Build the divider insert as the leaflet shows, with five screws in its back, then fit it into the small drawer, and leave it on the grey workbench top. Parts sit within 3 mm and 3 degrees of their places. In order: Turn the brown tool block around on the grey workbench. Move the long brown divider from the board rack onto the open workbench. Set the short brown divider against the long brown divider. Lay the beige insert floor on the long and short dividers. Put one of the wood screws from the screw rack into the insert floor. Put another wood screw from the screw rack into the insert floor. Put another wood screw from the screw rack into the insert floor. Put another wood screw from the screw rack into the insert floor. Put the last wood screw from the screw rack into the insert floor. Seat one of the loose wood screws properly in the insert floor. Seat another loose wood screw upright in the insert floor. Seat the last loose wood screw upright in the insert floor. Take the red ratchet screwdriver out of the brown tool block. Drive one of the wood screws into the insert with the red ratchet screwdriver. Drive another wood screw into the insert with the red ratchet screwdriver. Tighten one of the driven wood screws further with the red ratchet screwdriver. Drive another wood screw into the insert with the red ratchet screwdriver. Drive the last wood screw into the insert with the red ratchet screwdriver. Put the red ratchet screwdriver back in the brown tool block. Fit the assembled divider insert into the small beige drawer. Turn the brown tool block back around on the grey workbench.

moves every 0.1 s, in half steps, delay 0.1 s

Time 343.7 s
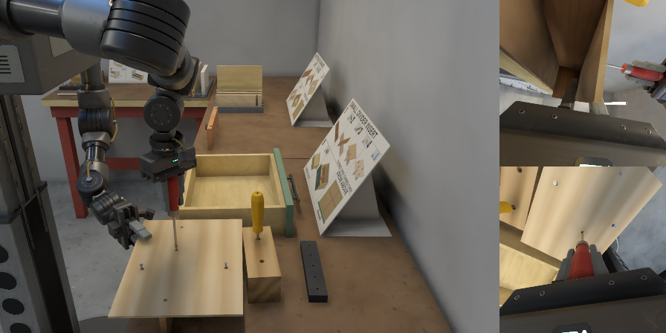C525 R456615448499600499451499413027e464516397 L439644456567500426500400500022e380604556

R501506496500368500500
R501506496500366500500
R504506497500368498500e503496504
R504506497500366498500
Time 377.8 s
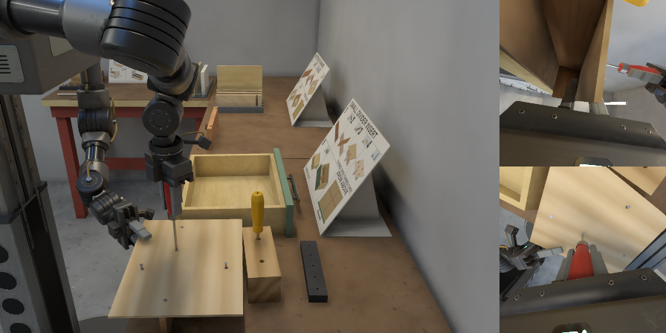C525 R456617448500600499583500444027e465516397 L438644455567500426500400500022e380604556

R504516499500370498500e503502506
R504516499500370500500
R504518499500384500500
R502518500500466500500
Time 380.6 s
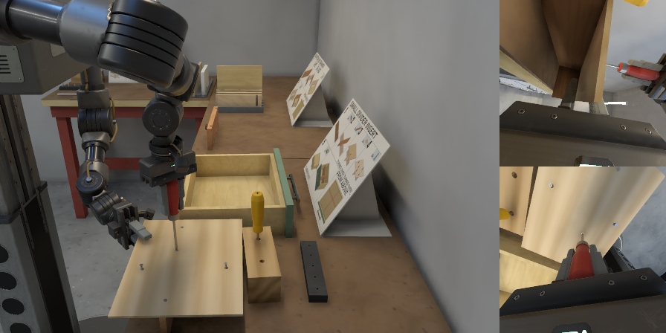C525 R456618448500600499427500432027e463521395 L439644455567499426500400500022e380604556

hold
hold
hold
R502518498500510500500
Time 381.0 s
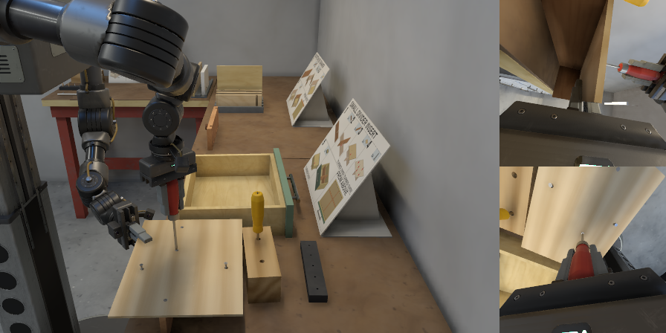C525 R456618448500600499427500432027e463521395 L438644456567500426500400500005e380604556

R502516500500550500500e500510500
R502516500502588500500e497510496
R502516498502576500500e495514495
R501520496500538500500
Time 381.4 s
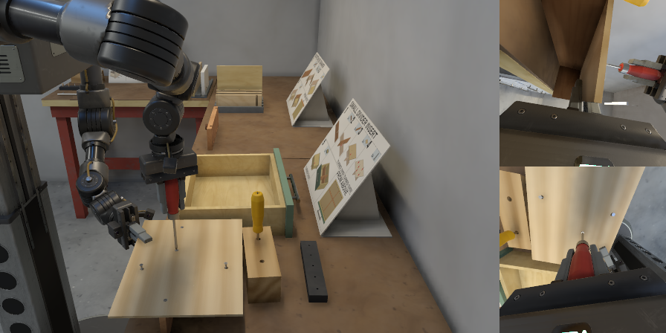C525 R456617449500600500407500462029e463520395 L438644456567500426500400500005e380604556

hold
hold
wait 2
L502500500500500500517
hold
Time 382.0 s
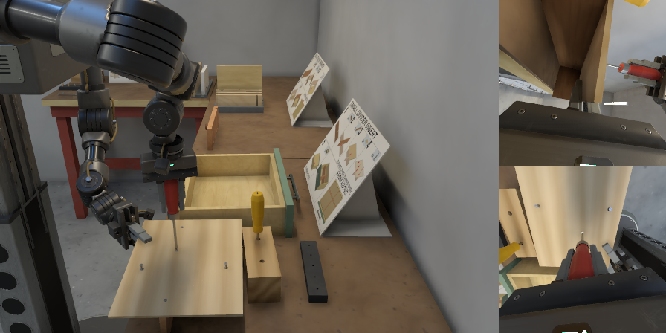C525 R456617449500600500404500470028e463521395 L438644456567500426500400500005e381604556

hold
hold
hold
hold
R502520498500514500500
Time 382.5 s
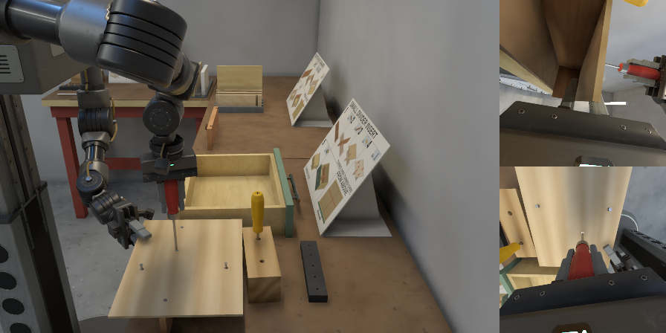C525 R456617449500600500404500470028e463521395 L438644456567500426500400500022e380604556

R502518498500542500500
R502518498500564500500
R502518498502574500500
R502518498502576500500
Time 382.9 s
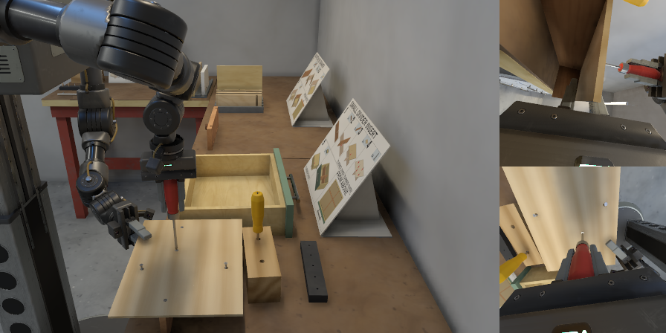C525 R456617449500600499400500494028e463522395 L438644456567500426500400500022e380604556

R502520498502576500500e495516497
R502520498502576500500e496514501
R502520498500576500500
R502520498502576500500
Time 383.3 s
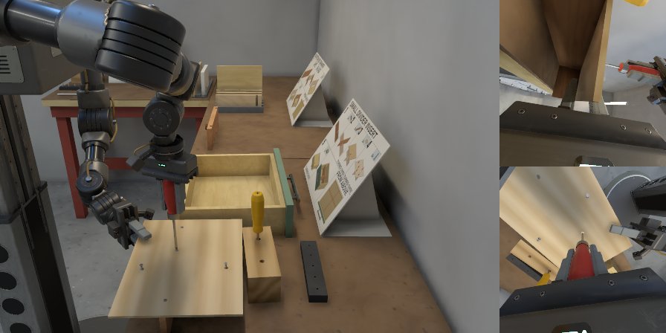C525 R456617449501600500411501545028e463522394 L438644456567500426500400500022e380604556

R502520498502576502500
R504500497500500500500
hold
R502500500
